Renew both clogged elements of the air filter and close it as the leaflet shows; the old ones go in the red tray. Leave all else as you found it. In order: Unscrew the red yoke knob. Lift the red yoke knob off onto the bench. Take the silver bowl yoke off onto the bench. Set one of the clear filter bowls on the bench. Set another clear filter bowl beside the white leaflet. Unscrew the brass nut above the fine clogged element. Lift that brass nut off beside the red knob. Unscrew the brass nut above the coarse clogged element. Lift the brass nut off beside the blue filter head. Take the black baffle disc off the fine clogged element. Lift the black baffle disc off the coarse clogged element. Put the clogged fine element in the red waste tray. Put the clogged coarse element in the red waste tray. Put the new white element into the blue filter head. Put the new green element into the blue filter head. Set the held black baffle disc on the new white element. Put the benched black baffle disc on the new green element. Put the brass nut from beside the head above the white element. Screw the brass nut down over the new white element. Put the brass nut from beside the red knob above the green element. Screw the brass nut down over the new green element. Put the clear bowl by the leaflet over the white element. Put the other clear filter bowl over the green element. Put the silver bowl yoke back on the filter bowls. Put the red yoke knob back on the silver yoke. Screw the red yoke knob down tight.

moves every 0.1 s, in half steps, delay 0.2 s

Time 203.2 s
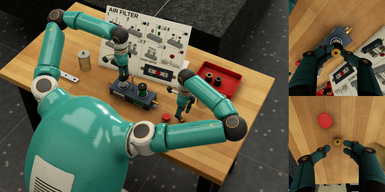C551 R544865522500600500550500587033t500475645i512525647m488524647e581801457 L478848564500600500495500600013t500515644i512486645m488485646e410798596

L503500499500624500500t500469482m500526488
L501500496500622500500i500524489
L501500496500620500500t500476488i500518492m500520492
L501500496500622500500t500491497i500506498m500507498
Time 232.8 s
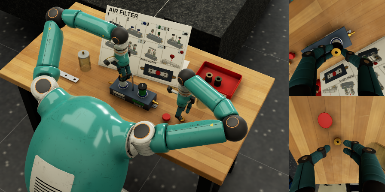C551 R544865522500600500550500587033t500475645i512525647m488524647e581801457 L478848564501600500452500587019t500519645i512483647m488483647e409791594

L502500501500556500500t500472485i500523489m500522490
L502500501500570500500t500464477i500530485m500529485
L502498501500572500500i500528486
L502498501500570500500t500465478m500529485
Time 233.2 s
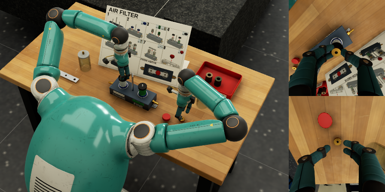C551 R544865522500600500550500587033t500475645i512525647m488524647e581801457 L478848564501600500477500597014t500516644i512486646m488485646e409794595

L503498499500570500500e503508503
L503498499500570500500
L503498499500570500500
L503498497501572498500
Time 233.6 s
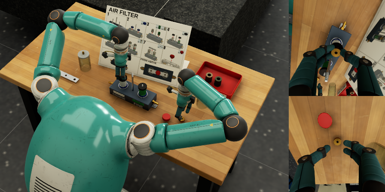C551 R544865522500600500550500587033t500475645i512525647m488524647e581801457 L478848564500600499529501596013t500515644i512487646m488485646e410797596

L503498497501568498500
L503498497500542500500
L501498496500516500500
hold
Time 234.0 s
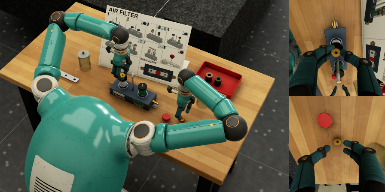C551 R544865522500600500550500587033t500475645i512525647m488524647e581801457 L478848564500600499570500571013t500515644i512487646m488485646e411800597

hold
L501498498500526500500
L501498496500554500500
L501498496500566500500e501506503
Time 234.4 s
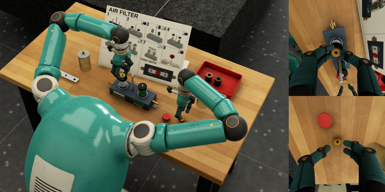C551 R544865522500600500550500587033t500475645i512525647m488524647e581801457 L478848564500600499573500568013t500516644i512487646m488485646e411800597

L501498496501562498500
L501498496501540498500
L501498498500516500500
hold
